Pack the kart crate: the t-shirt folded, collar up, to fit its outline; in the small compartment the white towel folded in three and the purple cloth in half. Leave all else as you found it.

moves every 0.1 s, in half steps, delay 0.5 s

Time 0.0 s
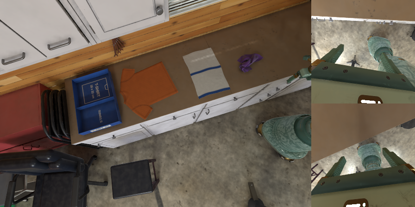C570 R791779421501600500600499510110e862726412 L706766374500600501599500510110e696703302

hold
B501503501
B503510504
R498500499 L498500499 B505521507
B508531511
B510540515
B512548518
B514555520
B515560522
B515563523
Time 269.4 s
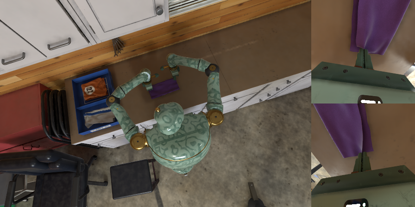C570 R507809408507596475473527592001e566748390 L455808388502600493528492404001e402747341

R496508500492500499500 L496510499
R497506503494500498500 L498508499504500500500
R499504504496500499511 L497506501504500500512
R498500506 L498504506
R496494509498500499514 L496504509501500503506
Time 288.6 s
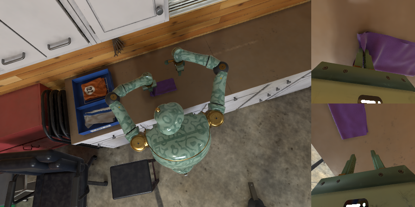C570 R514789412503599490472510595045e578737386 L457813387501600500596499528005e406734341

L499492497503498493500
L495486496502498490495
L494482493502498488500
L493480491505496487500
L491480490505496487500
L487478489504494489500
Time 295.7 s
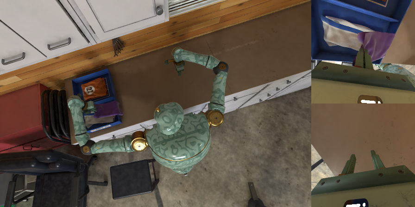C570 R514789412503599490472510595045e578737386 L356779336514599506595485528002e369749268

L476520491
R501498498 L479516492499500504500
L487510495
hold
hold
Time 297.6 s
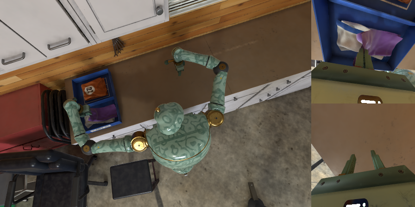C570 R514789412503599490472510595045e578737386 L343787333510599503595490528002e369750269

L482526497501500498500
L482528497
L482528497
L484526498
L487526499
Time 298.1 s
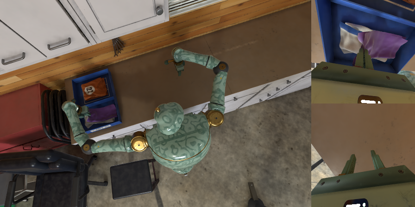C570 R514789412503599490472510595045e578737386 L338792332511599503595488528002e369751270

L490526498
L492526499
L494524498501500503500
L496520499
L496518499499500502500
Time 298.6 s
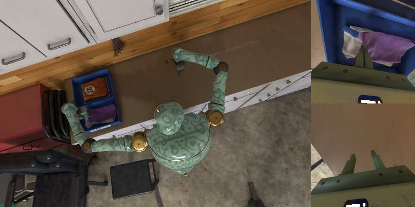C570 R514789412503599490472510595045e578737386 L333800332512599503595487528002e368752272

L497518501499500502500
L499514502
L500508500
hold
hold
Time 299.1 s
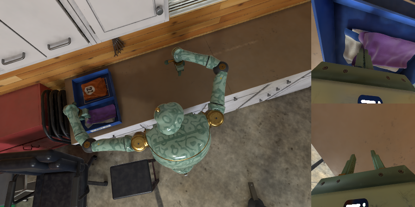C570 R514789412503599490472510595045e578737386 L331806332511599503595488528002e368753272

hold
hold
hold
hold
L495500496498500506500
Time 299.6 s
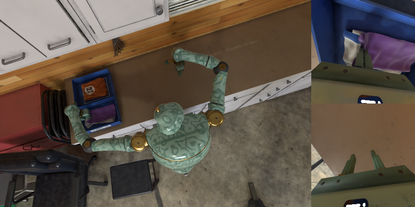C570 R514789412503599490472510595045e578737386 L331809332510599503595489528002e368753272

L489500496497500507512
L485500494
L485500494499500502515
L487498495
L489494496501500503504e499492504
L491490496
L493486497499500504500
L497484497
L500482500499500504500
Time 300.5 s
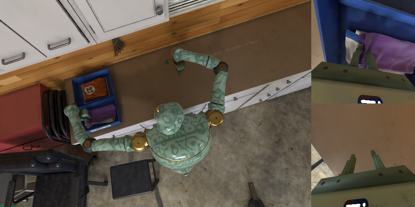C570 R514789412503599490472510595045e578737386 L328809331507600502596493528020e368753273

L500480500
L501476498499500502503
L500472500
L502468501499500502507
L506464500
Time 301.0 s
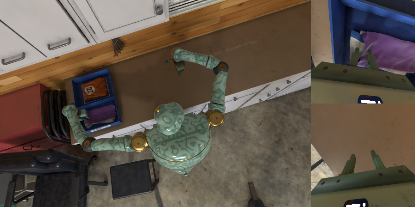C570 R514789412503599490472510595045e578737386 L326806330505600501596495528024e368751273

L513460501500500500509
L523456500
L532452501500500500509
L538452502
L540456502500500500511
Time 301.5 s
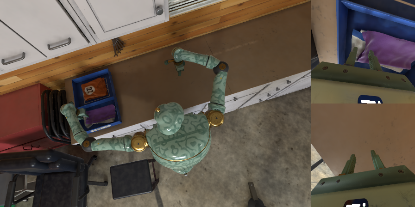C570 R514789412503599490472510595045e578737386 L326799330503600501596497528034e368750273

L542462503
L542466503503500499509
L542468503504500500500
L540472500504500500508
L539476500504500500500
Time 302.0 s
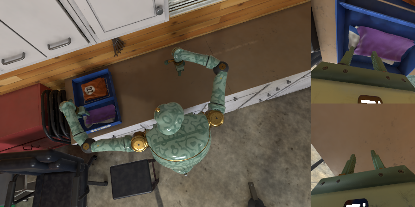C570 R514789412503599490472510595045e578737386 L333788331503600501596497528063e369749270

L536480501504500500500
L523488500
L509496499502500501500
hold
hold
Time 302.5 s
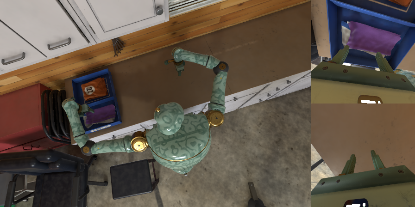C570 R514789412503599490472510595045e578737386 L344780331502600504596497528080e369750267

L512492509500498500503
L523484517504496501504
L532480523505494504500
L536478524505492504503
L539478528505492504500
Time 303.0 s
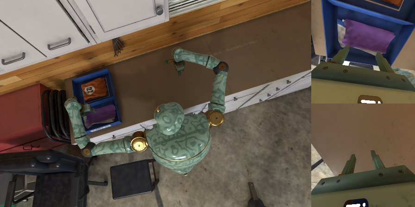C570 R514789412503599490472510595045e578737386 L347778332502600506596497528080e369750265

L542476531505492504503
L544476532507490505500
L546476532507490503504
L547476533507490503500
L549476534507490505503
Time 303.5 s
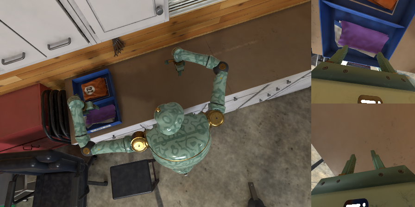C570 R514789412503599490472510595045e578737386 L354774337499600509594498533087e369748268

L550476536509490505500
L552476537509490505503
L553478535509488504500
L553478535509488504503
L551480534509490505500
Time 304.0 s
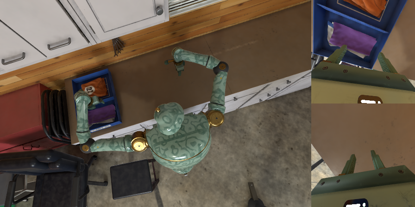C570 R514789412503599490472510595045e578737386 L364768344495599514592499540094e369745272

L551480534507490505503
L549482534507488503500e511466532
L547484533507490503500e513466528
L544486530509490505500
L541488526507490505504
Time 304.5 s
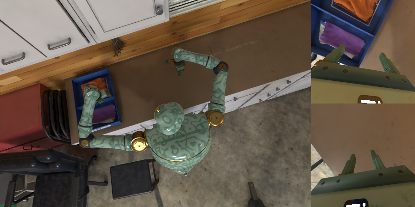C570 R514789412503599490472510595045e578737386 L379762355487597520586501550103e370737281

L538488525507492503500
L533490521506494502500
L521494512504496501500
hold
hold
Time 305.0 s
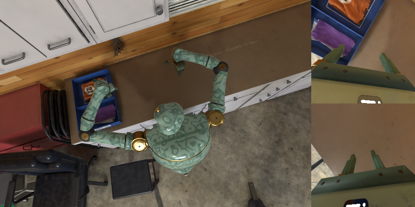C570 R514789412503599490472510595045e578737386 L392758363481595525581501559110e374729289

hold
hold
hold
hold
hold
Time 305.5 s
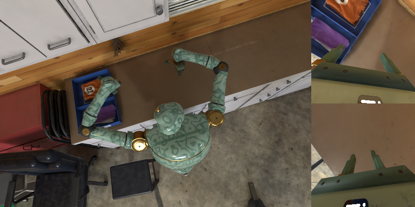C570 R514789412503599490472510595045e578737386 L397756367478594527578500562110e375726292

hold
hold
hold
hold
hold
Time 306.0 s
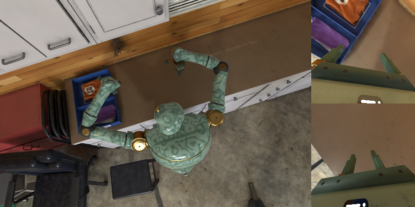C570 R514789412503599490472510595045e578737386 L397757367479594527578500562110e375726292

hold
hold
hold
hold
hold
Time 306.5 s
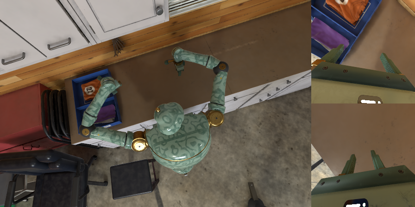C570 R514789412503599490472510595045e578737386 L397757367479594527578500562110e375726292

done
